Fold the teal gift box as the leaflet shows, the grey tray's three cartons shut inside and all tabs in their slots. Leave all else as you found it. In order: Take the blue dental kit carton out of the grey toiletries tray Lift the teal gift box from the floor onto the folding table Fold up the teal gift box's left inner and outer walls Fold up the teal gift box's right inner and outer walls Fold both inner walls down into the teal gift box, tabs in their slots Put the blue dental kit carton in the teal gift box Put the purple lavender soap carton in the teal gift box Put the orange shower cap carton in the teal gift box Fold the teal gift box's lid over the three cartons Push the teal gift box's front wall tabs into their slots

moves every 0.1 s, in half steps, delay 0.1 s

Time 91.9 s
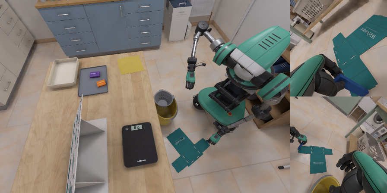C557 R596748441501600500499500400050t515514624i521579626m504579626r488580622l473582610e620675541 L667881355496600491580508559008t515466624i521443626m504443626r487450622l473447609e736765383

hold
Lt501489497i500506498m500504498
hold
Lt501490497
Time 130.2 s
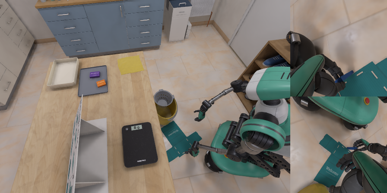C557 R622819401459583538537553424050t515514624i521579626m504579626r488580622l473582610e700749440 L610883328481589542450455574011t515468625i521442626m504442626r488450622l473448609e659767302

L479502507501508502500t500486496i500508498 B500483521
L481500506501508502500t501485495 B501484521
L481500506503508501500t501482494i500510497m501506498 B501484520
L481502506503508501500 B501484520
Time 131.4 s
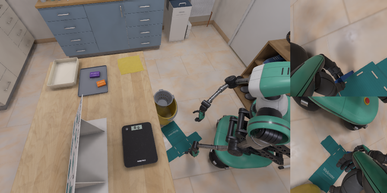C557 R621819400454583531548553430050t515514624i521579626m504579626r488580622l473582610e692749451 L610883328481589542450454573011t515468625i520442626m504442626r488450622l473448609e662767310

L493502504503504501500 B500494508
L495502503 B500495506
L496500502 B500496504
hold
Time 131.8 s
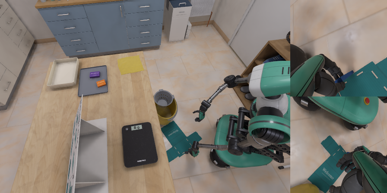C557 R621819400453583530550553432050t515514624i521579626m504579626r488580622l473582610e691749452 L610883328481589542450454574011t515468624i520442626m504442626r488450622l473448609e662766311

hold
hold
L500498500500500500500
L500494500
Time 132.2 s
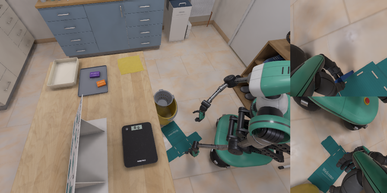C557 R621819400453583530550553432050t515514624i521579626m504579626r488580622l473582610e691749452 L611883328481589542450454574011t515467624i520442626m504442626r488450622l473448609e662766311

L500492500
L501492502
L501490502
L501488502
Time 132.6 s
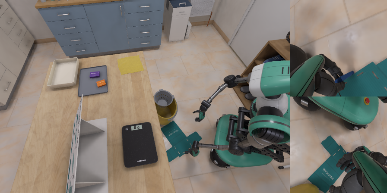C557 R621819400453583530550553432050t515514624i521579626m504579626r488580622l473582610e691749452 L611882328482589542450455574010t515467624i520442626m504442626r488450622l473448609e664767311

L500490500
L498492501
hold
hold
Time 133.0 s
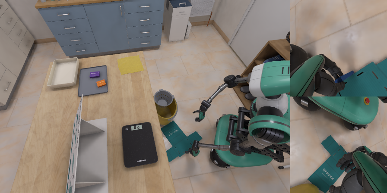C557 R621819400453583530550553432050t515514624i521579626m504579626r488580622l473582610e691749452 L611880328482589542450455574010t515467624i520442626m504442626r488450622l473448609e666767310

hold
L499490503
L499478503
L499468503
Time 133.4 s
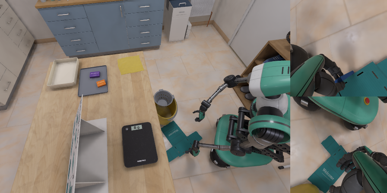C557 R621819400453583530550553432050t515514624i521579626m504579626r488580622l473582610e691749452 L611877328482589542450455574010t515467624i520442626m504442626r488450622l473448609e668767309

L498460505
R499498498 L498450508
R498498496 L498442508
R498496492 L496438509
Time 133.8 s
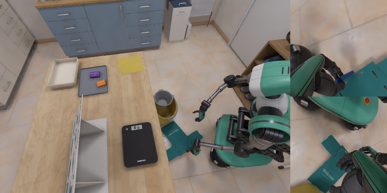C557 R621819400453583530550553432050t515514624i521579626m504579626r488580622l473582610e691749452 L610867329481589541450455574010t515467624i520442626m504442626r488450622l473448609e674767306

R498492488 L494438510t502484495i500510497m501507498e519496472
R497488481501502502500 L492436511503500501500e509494463
R495484478 L492436511504500503500e509496470
R494484476499500503500 L490434515505500502500t501485496
